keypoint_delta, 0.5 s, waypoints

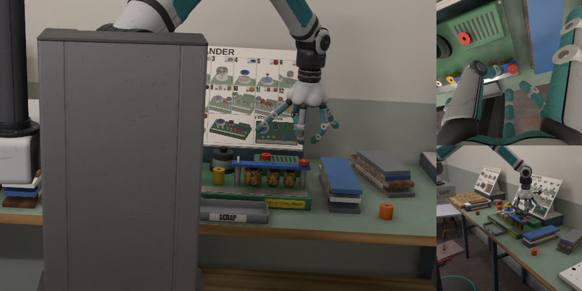R 250 504 1684, 0 100 1, 32 1 -95, 42, tips 0 -29 147, 113 -37 129, 17 23 146, -17 23 147, -112 -37 129. Base. Camera 646, 2 31 95, 100 -5 0

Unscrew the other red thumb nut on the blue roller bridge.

R508548492552501498447501500i500500500m501500500r500500500l500501500
